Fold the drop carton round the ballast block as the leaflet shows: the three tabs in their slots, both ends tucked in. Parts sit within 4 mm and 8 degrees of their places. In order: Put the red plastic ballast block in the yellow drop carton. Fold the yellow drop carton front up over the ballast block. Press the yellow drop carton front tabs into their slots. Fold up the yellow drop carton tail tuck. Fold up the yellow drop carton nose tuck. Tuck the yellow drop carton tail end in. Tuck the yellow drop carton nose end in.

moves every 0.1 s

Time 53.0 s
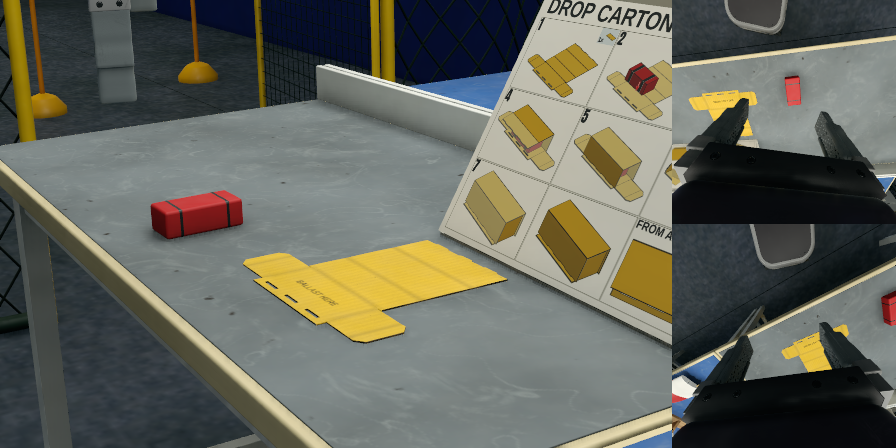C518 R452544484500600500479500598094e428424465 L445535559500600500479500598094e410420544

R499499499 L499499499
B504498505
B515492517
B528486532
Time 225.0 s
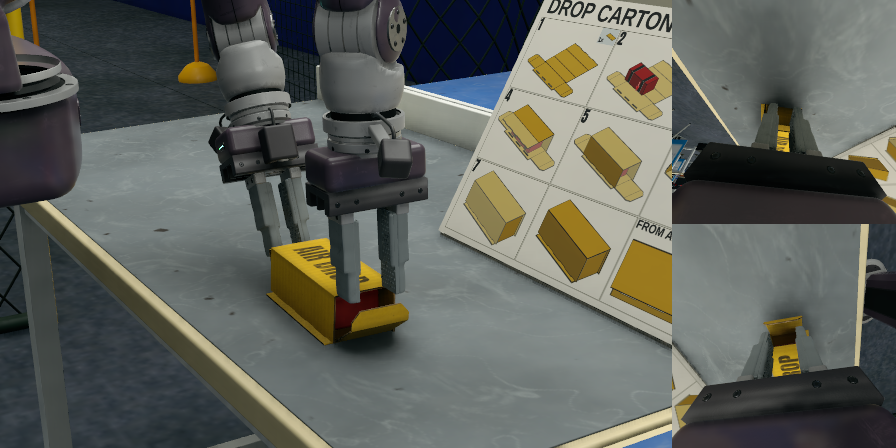C518 R504592483502600498410501457034e493466477 L484596524518590461591500542020e453477540

hold
L500499500
hold
R501508500499500500500
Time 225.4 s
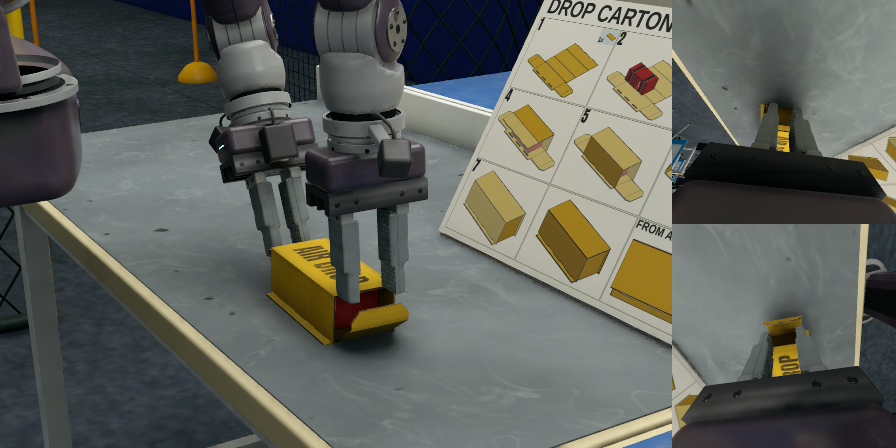C518 R504592483502600498409501457034e493466477 L484596524518590461591500542020e453477540

L499499500
hold
hold
R501504500
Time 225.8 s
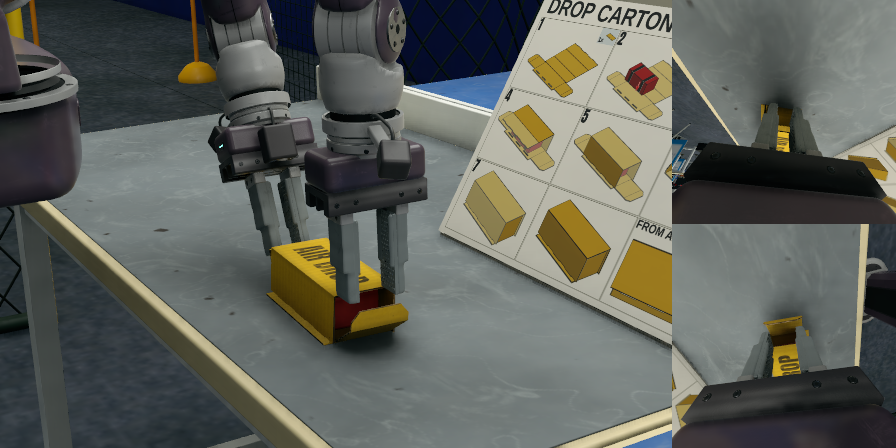C518 R504592483502600499409501458034e493466477 L484596524518590461591500542020e453477540

R500501500
R500499500
R501498500
R501498499499500500500
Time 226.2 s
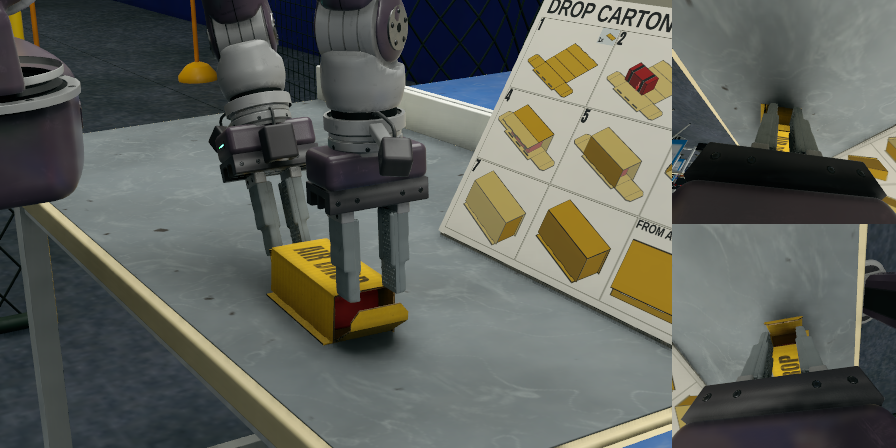C518 R504591483501600497409500458034e493465477 L484595524518590461591500542020e453477540

R501499498
R502499497499500499500
R501500497
hold
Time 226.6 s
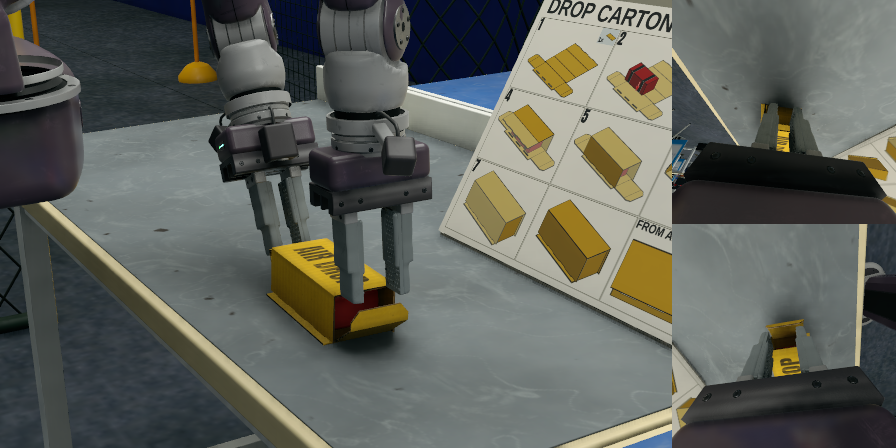C518 R505591482502600496409500458034e493465476 L484595524518590461591500542020e453477540

R499502499499500500500
R499504499
R499504500
R499503500
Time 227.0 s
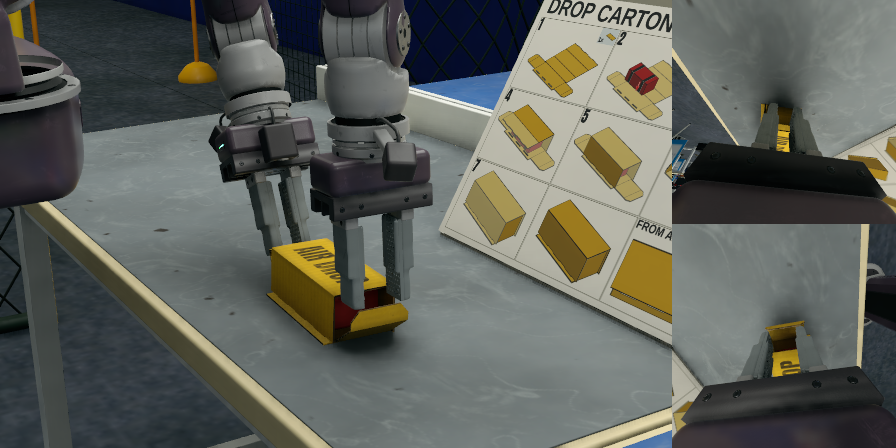C518 R505593482502600495409499458034e494467477 L484595524518590461591500542020e453477540

R499503499
hold
R499500500501500500500
R498500501502500500500
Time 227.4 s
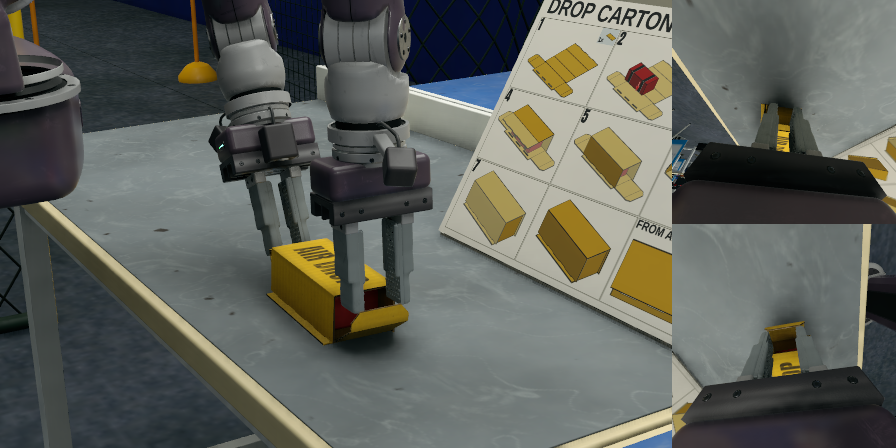C518 R505594482501600496409500458034e494467477 L484595524518590461591500542020e453477540

R498500502
hold
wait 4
R498500500
hold
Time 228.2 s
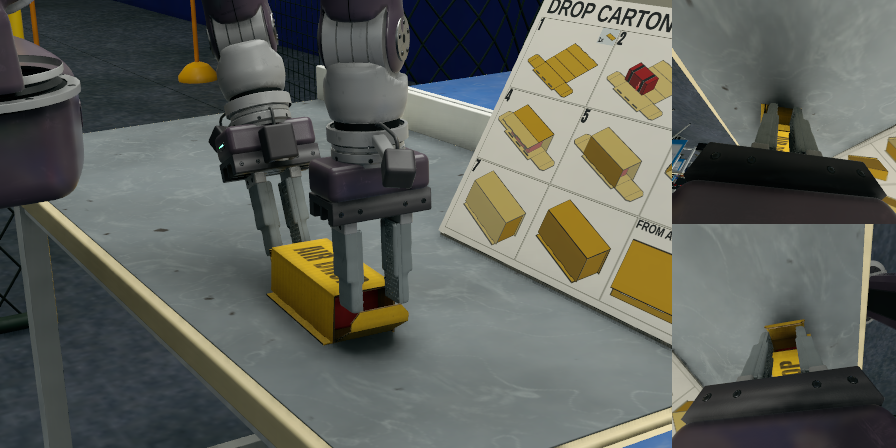C518 R505594482501600497409500458034e494468477 L484595524518590461591500542020e453477540

hold
hold
L500499499
L500499498
R498500499
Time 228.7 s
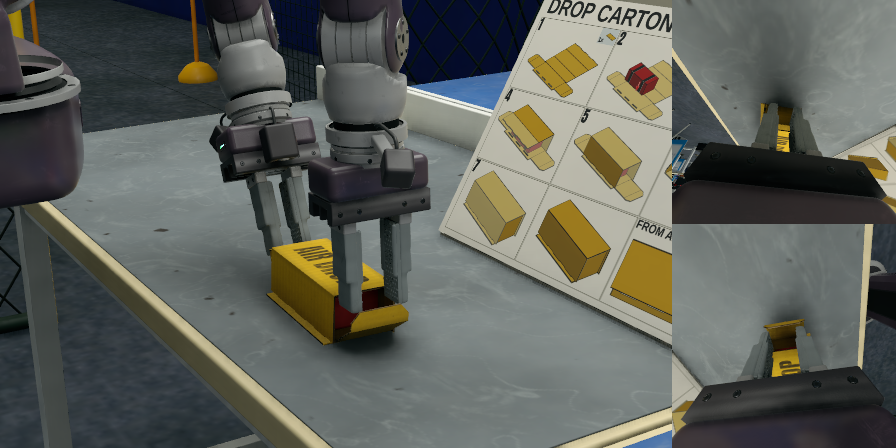C518 R505594482501600497409500458034e494468477 L484595524518590461591500542020e453477540

L500499498
hold
L500499498
R498499501 L500500497
